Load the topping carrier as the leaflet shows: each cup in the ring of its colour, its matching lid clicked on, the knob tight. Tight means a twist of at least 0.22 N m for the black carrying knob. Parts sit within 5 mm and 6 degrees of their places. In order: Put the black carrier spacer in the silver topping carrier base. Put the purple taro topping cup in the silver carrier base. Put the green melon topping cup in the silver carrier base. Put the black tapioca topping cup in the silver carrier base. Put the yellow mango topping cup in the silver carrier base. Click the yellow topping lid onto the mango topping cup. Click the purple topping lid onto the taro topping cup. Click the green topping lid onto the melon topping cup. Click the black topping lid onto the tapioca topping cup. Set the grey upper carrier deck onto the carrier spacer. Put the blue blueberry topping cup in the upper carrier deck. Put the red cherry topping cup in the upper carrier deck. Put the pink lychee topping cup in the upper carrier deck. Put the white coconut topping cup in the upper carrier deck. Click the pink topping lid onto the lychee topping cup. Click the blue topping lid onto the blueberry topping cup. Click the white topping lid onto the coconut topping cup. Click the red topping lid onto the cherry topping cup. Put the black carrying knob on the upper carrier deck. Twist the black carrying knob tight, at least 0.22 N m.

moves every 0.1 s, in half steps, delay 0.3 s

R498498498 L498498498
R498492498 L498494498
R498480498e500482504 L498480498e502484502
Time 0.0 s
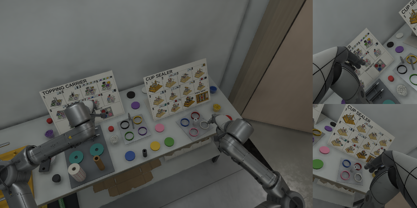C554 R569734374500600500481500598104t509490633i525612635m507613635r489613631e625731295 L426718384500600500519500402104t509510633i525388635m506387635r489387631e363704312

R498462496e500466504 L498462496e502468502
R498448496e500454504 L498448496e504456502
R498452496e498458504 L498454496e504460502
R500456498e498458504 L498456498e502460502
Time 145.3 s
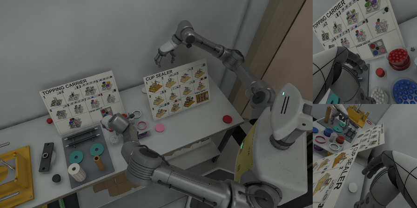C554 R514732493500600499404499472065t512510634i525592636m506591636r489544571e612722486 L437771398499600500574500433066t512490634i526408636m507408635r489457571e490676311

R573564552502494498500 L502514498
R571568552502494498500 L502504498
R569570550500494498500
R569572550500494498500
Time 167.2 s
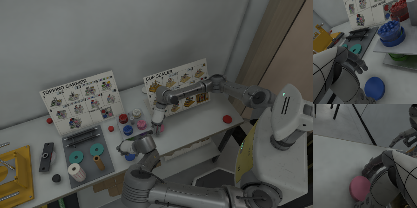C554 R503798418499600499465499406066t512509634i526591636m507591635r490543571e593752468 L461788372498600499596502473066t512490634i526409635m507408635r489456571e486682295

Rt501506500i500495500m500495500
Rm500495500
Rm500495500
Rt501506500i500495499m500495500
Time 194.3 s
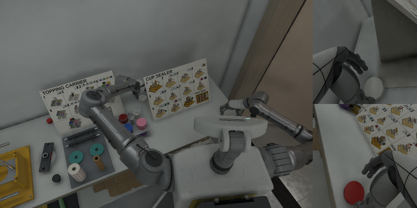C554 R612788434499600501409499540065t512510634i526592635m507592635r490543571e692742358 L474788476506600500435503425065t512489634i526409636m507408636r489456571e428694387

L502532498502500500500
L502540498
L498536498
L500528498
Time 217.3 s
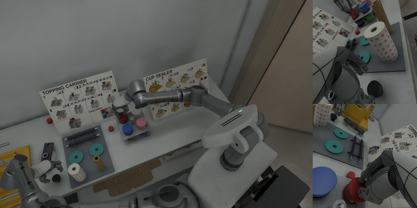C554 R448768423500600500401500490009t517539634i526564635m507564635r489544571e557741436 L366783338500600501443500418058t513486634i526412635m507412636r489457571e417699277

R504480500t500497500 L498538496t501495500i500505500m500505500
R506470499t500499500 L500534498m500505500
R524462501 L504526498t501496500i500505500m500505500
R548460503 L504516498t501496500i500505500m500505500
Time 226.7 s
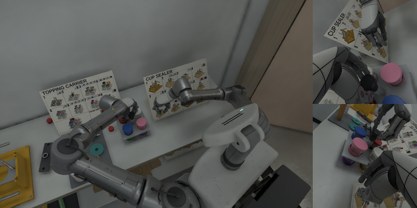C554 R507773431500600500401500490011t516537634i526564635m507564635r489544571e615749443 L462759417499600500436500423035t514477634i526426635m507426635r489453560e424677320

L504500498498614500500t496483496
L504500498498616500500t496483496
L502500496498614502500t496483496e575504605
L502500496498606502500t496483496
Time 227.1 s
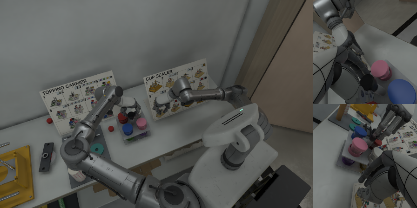C554 R507773431500600500401500490011t516537634i526564635m507564635r489544571e616748443 L462759417500600501401500483035t514476634i526425635m507426635r489453560e427693331

L502498498498594504500t496485497i499506499m499506499e564500575
L502498496498562502500t498494499i500502500m500503500
L502498496t500501500i500500499m500500499
L502498498500482502500i500499500m500499500
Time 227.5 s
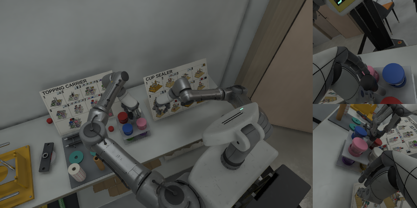C554 R507773431500600500401500490011t516537634i526564635m507564635r489544571e616748443 L463759417501600501420500559035t514476634i526425635m507426635r489453560e440695350

L500498498500444502500i500499500m500499500e476498477
L498498498500414502500t500500499i500499500m500498500
Re496500502 L498498498500396500500t500502500i500498500m500497500e441490429
L498498496502388500500t499505500i500493500m500493500r500501502
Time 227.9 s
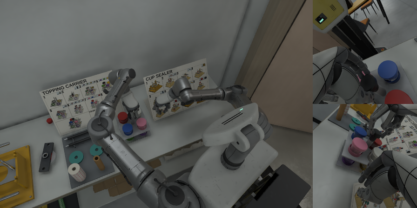C554 R507773431500600500401500490011t516537634i526564635m507564635r489544571e615749443 L463759417501600500434500575038t514478634i526424635m507425635r489453560e444695354

L498496496502386498500t499506500m500493500r500502505e438480405
L498496496502386498500t499503500r500501506
L498496496502386498500t500500501r500501506e461446413
L500496498504400498500t500498500r500501505
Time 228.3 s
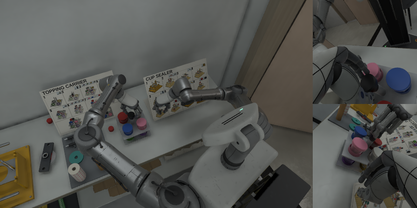C554 R507773431500600499401500490011t516537634i526564635m507564635r489544571e616749443 L463759418499600500401499515043t514480634i526422635m507421635r489453561e433693340

L500496498504416500500r500502505
L502498500504426500500t500499500e515410488
L500498498504436498500e530400505
L500496496504446498500e529424511
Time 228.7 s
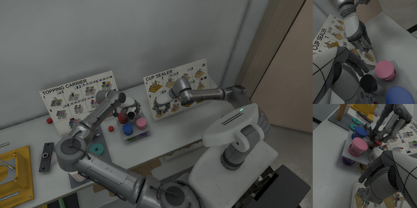C554 R507773431500600499401500490011t516537634i526564635m507564635r489544571e616749443 L462759417499600499420498440050t513483634i526417635m507416635r489455568e425682324

L503498494502454500500
L505500494500456500500
L498502496502454500500
L498500496502438500500e479562490
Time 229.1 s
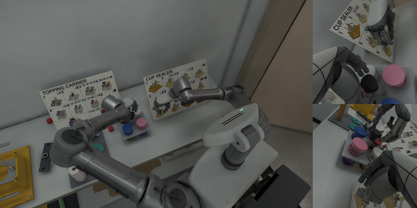C554 R507773431500600499401500490011t516537634i526564635m507564635r489544571e615748443 L462759418499600500456499410050t513482634i526417635m507416635r489457571e429663323

L500498498502412500500
L502496500502394500500e506544539
L500498500502386502500
L500500500500386502500e539506585
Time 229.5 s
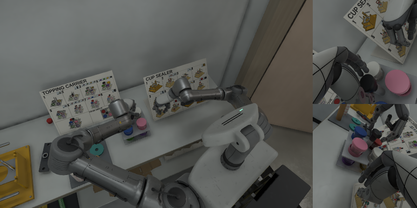C554 R507773431500600500401500490011t516537634i526564635m507564635r489544571e615749443 L463759417500600499492499400050t513482634i526417635m507416635r489457571e425673319

L502500498498386502500
L502498498498386504500
L502498496498388504500e560512593
L502500496496396502500t501496500i500504500m500504500
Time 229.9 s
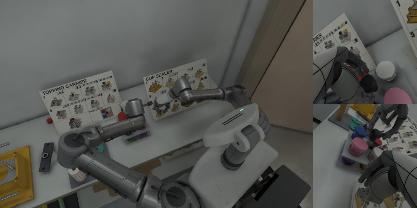C554 R507773431500600500401500490011t516537634i526564635m507564635r489544571e615749443 L463759417501600500566499425050t513482634i526417635m507416635r489457571e428679329

L502498496496410502500t501495500i500505500m500505500e553506566
L503500494496438502500t501495500m500505500e543490547
L502500496498472502500t501496500i500505500m500505500e529480527
Lt501496500i500505500m500505500
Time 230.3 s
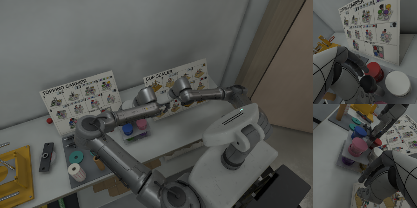C554 R507773431500600500401500490011t516537634i526564635m507564635r489544571e615748443 L463759418501600501600499495048t513482634i526417635m507417635r489457571e438681346

Lt501496500m499500500
Lt500499500i499500500m499501500
Lt501493498i499503499m499504498r500500499
Lt501487497i499505499m500507498r500500497
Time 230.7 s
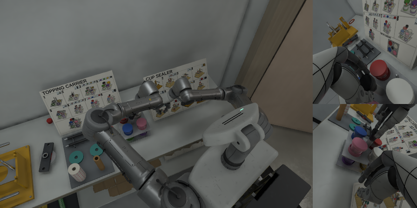C554 R507773431500600500401500490011t516537634i526564635m507564635r489544571e615749443 L463759417500600500597500523038t514477634i526424635m507422636r489457571e444679352

L498498496500520500500t501488497
L498498498500550500500t500488498i499506499r500500497
L498498498500580500500t500488498r500500497e465488456
L500498498500600500500t500486497m500507498r500500497
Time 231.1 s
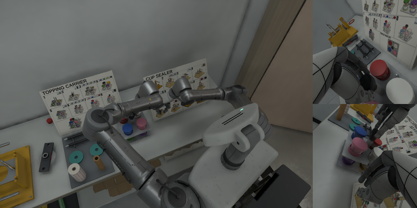C554 R507773431500600499401500490011t516537634i526564635m507564635r489544571e615749443 L463759417500600499598500521036t514475634i526424635m506423635r489457569e444679352

L500498498502610500500t501484497i500506499r500500497e446490424
L500498498502614498500t501482496i499507499m500508498r500499497
L500498498502616498500t501482496m500507498r500499497e446500408
L500500498502614498500t501482496r500499497
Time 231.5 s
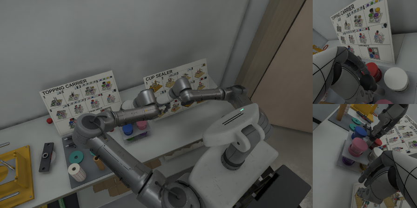C554 R507773431500600499401500490011t516537634i526564635m507564635r489544571e615749443 L463759417499600498593500463035t514476634i525425635m506424635r489457566e438676344

L500500498500614498500t500482496e468490426
L500500498500616498500t500482496i500506498r500499498
L500500498502594498500t500482496e504456480
L500498498502562496500t500482496r500498499
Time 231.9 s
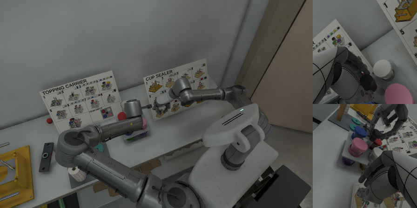C554 R507773431500600500401500490011t516537634i526564635m507564635r489544571e616748443 L463759417499600499535499407035t514476634i525426635m506425635r489456562e427675326

L500498500500540498500t500482496
L500500500500532498500t500482496
L504500500500530498500t500482496
L508504499500532498500t500482496
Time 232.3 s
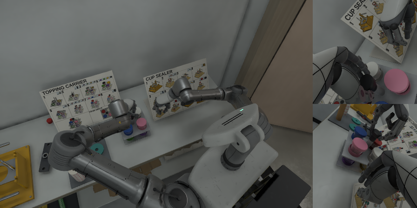C554 R507773431500600500401500490011t516537634i526564635m507564635r489544571e615749443 L463759417499600499477499403035t514476634i526426635m506425635r489454560e427667321

L500496504502530500500t500482496e611400591
L499494506504534502500t500482496e575450567
L500496502500550500500t500481496m500505499e524504539
L500500498498560500500t500481496e501530528
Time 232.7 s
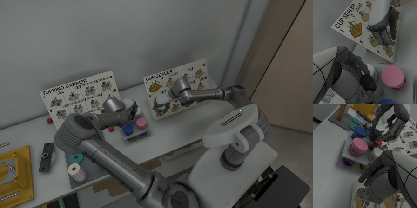C554 R507773431500600500401500490011t516537634i526564635m507564635r489544571e615749443 L463760417500600500456500410035t514477634i526426635m506425635r489453560e438653329

L500502496498564500500t500480496i499503500m500503499e499538530
L502498500498580500500t500480495e498552538
L504498500498600500500t500480495i499505499e491578545
L502498500498612500500t500481496e491600549
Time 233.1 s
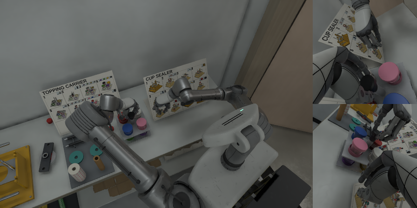C554 R507773431500600500401500490011t516537634i526564635m507564635r489544571e615748443 L463759417499600501427500432035t514477634i526427635m507426635r489453560e445649338

L502498500498614500500t500481496e498612554
L502498500498614500500t499481496e513614562
L502498500498612502500t499482496e535594566
L502498500498602502500t499482495m500506498
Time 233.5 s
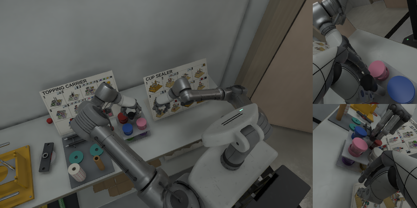C554 R507773431500600500401500490011t516537634i526564635m507564635r489544571e615749443 L463759417500600502400500497035t514477634i526426635m507425635r489453560e444662345

L504498500498586502500t499485497m500505499
L504498498498554502500t499494499i499503499m500503499
L504496498t500501500i500501500m500501500
L504496498500480500500t500501500i500499500m500499500
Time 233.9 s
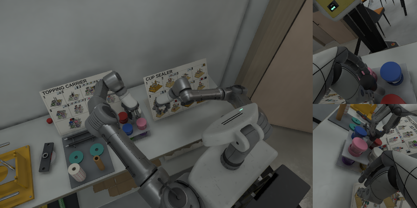C554 R507773431500600500401500490011t516537634i526564635m507564635r489544571e616748443 L462759417501600501426500567035t514475634i526425635m507424635r489453560e448679356

L504498498500444500500
L500498498500414500500t500501500i500499500m500498500
L498500498500396500500t500502500i500498500m500497500e441480435
L498498496502388500500t499505500i500494500m500494500r500501502
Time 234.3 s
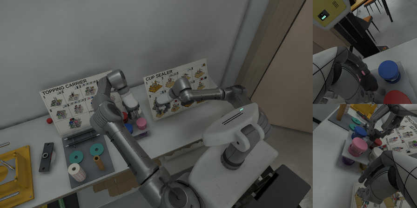C554 R507773431500600499401500490011t516537634i526564635m507564635r489544571e615748443 L463759418500600500429500571038t514478634i527424635m507424635r489453560e452680360

L500496496502386500500i499493500m500494500r500502505
L500496496502384498500i499495500r500501506
L500496498504384498500t500501500r500501506
L500496498504386498500r500501506
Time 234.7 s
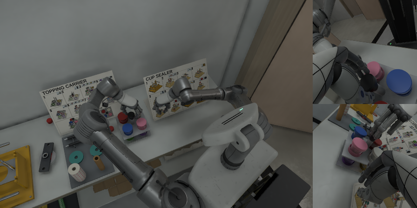C554 R507773431500600499401500490011t516537634i526564635m507564635r489544571e616749443 L463760418499600500400499504045t513481634i526420635m507419635r489454561e441675347

L500496498504386498500t500499500
L502496498502386498500
L502496498502386500500
L502498500502386502500r500500501
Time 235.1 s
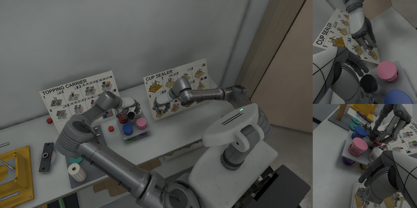C554 R507773431500600499401500490011t516537634i526564635m507564635r489544571e616749443 L463759417499600499430499429051t513483634i525416635m507416635r490456569e433665331

L500496500502386502500e584430560
L498496500502386502500e572460558
L494500495500386504500e550492554
L495502493498386504500e527524551
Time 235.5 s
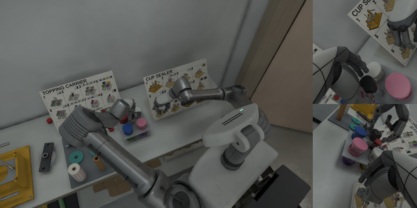C554 R507773431500600500401500490011t516537634i526564635m507564635r489544571e616748443 L463759418501600499504499400050t513482634i525416635m507416635r490456571e442648332

L499500492498386504500e508550551
L501500490498386504500e523548561
L503500492496386504500t500498500i500501500m500501500e548534572
L505500494496398504500t501495500i500504500m500505500e557524567
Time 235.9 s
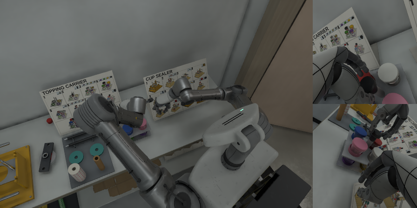C554 R507773431500600500401500490011t516537634i526564635m507564635r489544571e615749443 L463759418502600500576499435050t513482634i525416635m507416635r489456571e452645342

L506498497498412504500t501495500i500505500
L502500496498444502500t501495500i500505500m500505500
Lt501495500i500505500m500505500
Lt501495500i500504500m500505500
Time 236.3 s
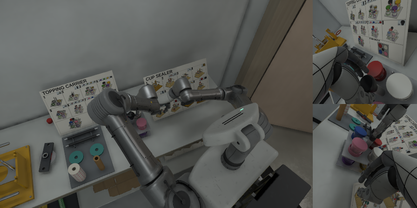C554 R507773431500600500401500490011t516537634i526564635m507564635r489544571e615748443 L463759417501600500600499507045t514480634i525419635m507419635r489456571e458652353

L500498498500500502500t500500499i500504500m500505500
L500500498t500497499i500501500m500501499
Lt501490498i500503499m500504498r500500499
L500498498500502500500t502483497i499506499m500506498r500500497
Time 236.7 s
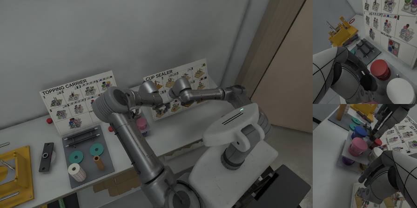C554 R507773431500600500401500490011t516537634i526564635m507564635r489544571e615749443 L463759417501600499597499524037t514477635i526424635m507424636r489456571e461654357

L500498498500526500500t502480496i499508499m500508498
L498498498502558500500t501482496r500500497e477486473
L498498498502586500500t501482496i499508498m500509497r500500497
L498498498500602498500t501482496r500500497
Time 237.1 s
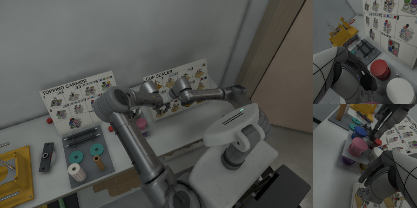C554 R507773431500600499401500490011t516537634i526564635m507564635r489544571e615749443 L463759417500600499598500521035t514476634i526424635m507424635r490456570e462654358

L498498498500612498500t501481496r500500497e429496430
L500498498500614498500t501481495r500500497
L500498498502614498500t501481496r500499497e409536410
L500498500502614498500t501481496r500499497
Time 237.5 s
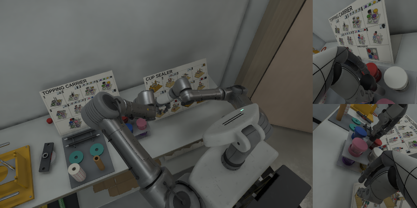C554 R507773431500600499401500490011t516537634i526564635m507564635r489544571e615749443 L463759417500600499591500459035t514476634i525425635m507425635r490456566e454651349

L500498500502614498500t501481496r500499497
L500500500502614498500t501481496m500507498
L500500500502614496500t501481495r499499499
L500498500502614496500t501481495r499498499e525480529
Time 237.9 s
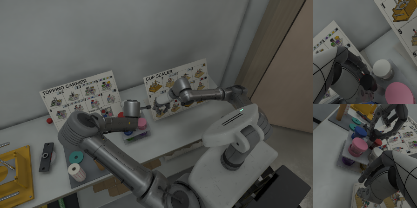C554 R507773431500600500401500490011t516537634i526564635m507564635r489544571e615749443 L463759417499600499531499405035t514476634i525426635m507425635r489455562e438655332

L500498500500614498500t501481495e535492552
L502498502500614500500t501481496e520528557
L504498500500614498500t501480496i499506499e501566550
L502498498498614498500t501480496e492594551
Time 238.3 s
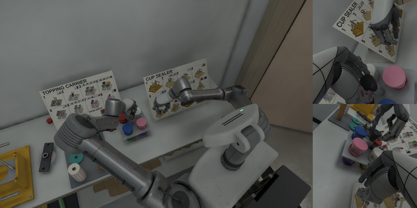C554 R507773431500600500401500490011t516537634i526564635m507564635r489544571e615749443 L463759417499600501451500413035t514476634i525426635m507426635r489454560e437653329

L502498498498614500500t501479496i499505499e498610558
L500498498498612500500t501480495e518602572
L500500498498612500500t501480495
L502500498498612502500t501481495i499507498
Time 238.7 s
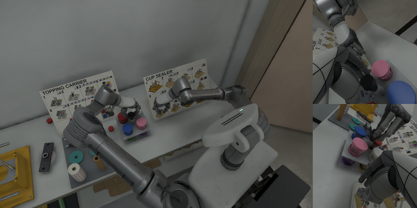C554 R507773431500600500401500490011t516537634i526564635m507564635r489544571e615749443 L463760417500600501403500477035t514476634i525426635m507426635r489453560e438663339

L504500498498602502500t501482496i499508498
L504500498498588502500t501485497i499507499m500507498
L502498498498556500500t500493499i500503500m500503499
Lt500500499i500499500m500499500
